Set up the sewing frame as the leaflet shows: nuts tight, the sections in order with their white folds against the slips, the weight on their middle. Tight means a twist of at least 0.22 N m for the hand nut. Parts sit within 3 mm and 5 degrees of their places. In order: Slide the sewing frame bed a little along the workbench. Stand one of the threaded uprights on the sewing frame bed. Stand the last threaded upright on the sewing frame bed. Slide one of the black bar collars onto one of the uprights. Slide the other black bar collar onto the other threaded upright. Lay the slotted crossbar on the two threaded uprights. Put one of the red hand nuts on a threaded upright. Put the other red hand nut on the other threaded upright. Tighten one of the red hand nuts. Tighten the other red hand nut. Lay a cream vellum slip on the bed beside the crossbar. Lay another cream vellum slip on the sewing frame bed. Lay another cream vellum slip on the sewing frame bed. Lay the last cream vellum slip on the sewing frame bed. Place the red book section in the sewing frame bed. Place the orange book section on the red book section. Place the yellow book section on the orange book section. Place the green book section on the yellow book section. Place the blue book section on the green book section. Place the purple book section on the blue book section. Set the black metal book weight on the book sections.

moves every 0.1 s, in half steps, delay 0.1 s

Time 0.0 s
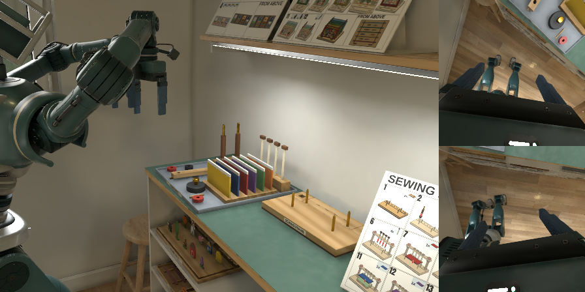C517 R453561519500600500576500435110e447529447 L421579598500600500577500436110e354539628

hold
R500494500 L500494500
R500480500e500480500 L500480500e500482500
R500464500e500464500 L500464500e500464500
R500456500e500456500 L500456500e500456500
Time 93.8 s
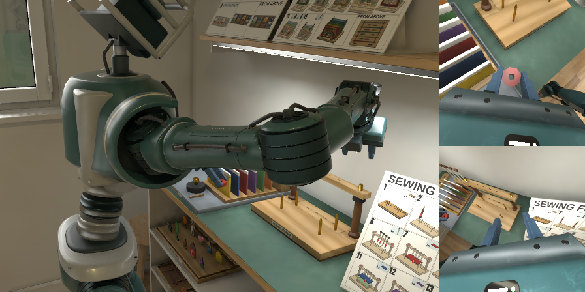C517 R582574480532571563589499455047e526541381 L507630564560577479467500406036e413570615

L581456453498502499500
L583456453
L583458453500502500500
L582460454500502500500
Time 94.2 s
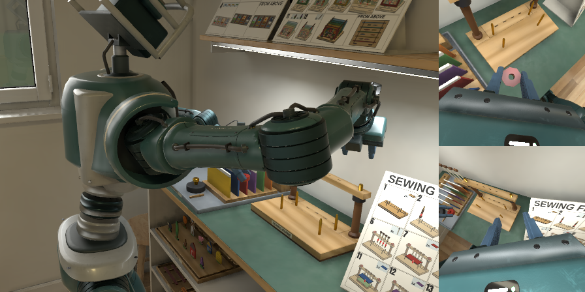C517 R582574480532571563589499455047e526541381 L526620554560577478466499406036e435581614

L582462454
L585466451501502498500e601498463
L587470451
L586474452500502500500
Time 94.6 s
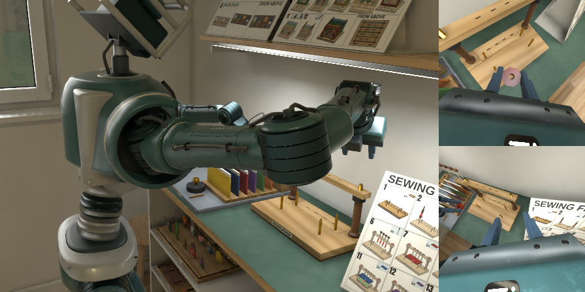C517 R582574480532571563589499455047e526541381 L544612544560577477464500407036e458583607

L587478451
L587480451500502497500
L590482450500502497500
L590484450
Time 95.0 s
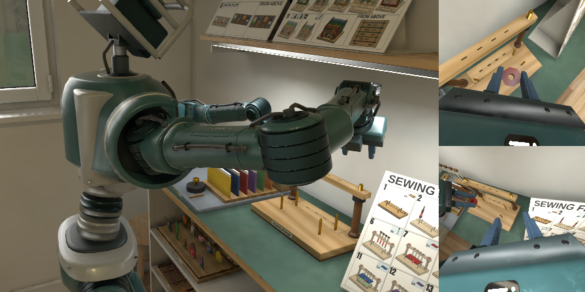C517 R582574480532571563589499455047e526541381 L564607533559577476463500407036e477581595

L590486450500502500500
L592486451
L592486451500502497500
L584490455500502497500
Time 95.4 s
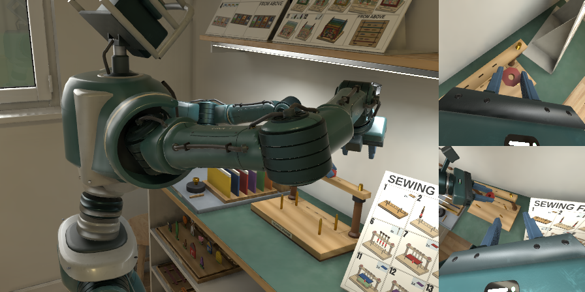C517 R582574480532571563589499455047e526541381 L584603522558577475461499408036e492577579

L573496463500502497500
L551502476
L530508487
L515506496
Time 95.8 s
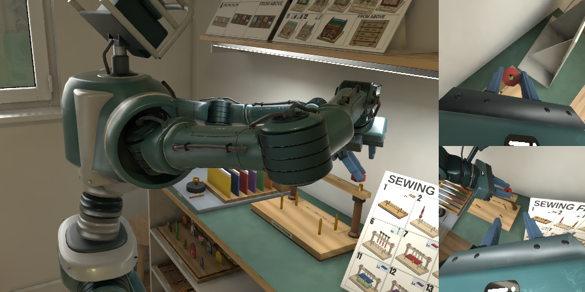C517 R582574480532571563589499455047e526541381 L599602513558577474460499408036e501572562

hold
hold
hold
hold
hold
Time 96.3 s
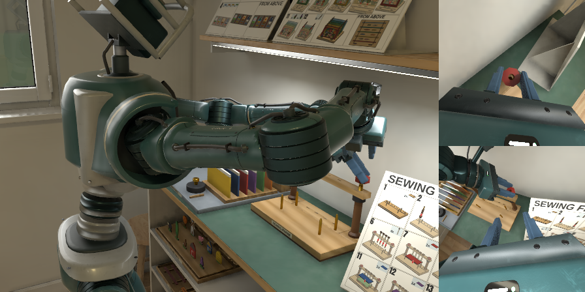C517 R582574480532571563589499455047e526541381 L601603513559576474460500408036e501572560

L499500502500500503500
L497500500501500506500
L497498500504500505500
L497498500504502505500
hold
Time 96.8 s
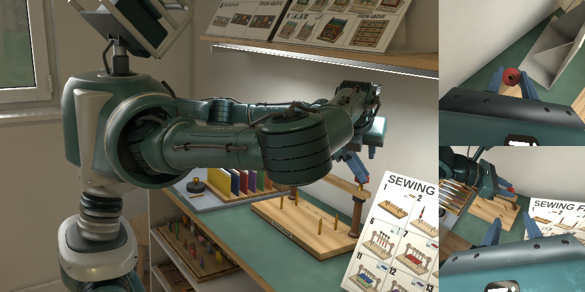C517 R582574480532571563589499455047e526541381 L601603513557578475460499408036e502571559

L500500500
L502504501
L500506500
L500510500
